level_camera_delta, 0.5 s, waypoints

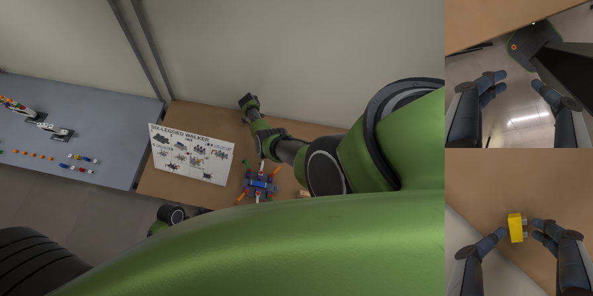R 166 961 588, -3 100 -4, -66 -5 -75, 41, tips 0 -29 146, 12 29 147, -12 29 147. L -122 890 -21, -1 100 0, 82 1 -58, 40, tips 0 29 146, 12 -28 147, -12 -28 147. Base. Camera 1006, 0 93 38, 100 0 0

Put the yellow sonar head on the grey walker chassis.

R500508500500500500472t500511500i500490500m500492500 L500500500t500500500i500500500m500500500 B500500500
